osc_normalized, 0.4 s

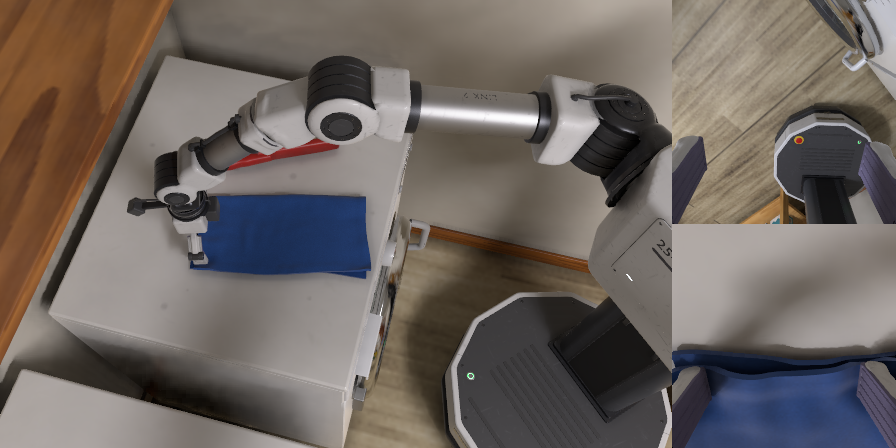R 620 -564 5, -1 0 -100, -48 -88 0, 96. L 680 247 209, 0 0 -100, 0 -100 0, 96. Camera 667 10 1139, -22 -37 -90, -86 51 0

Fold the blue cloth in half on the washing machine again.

[0.137, -0.060, 0.001, -0.004, -0.002, 0.010, -1.00, 0.000, 0.000, 0.000, 0.000, 0.000, 0.000, -1.00]
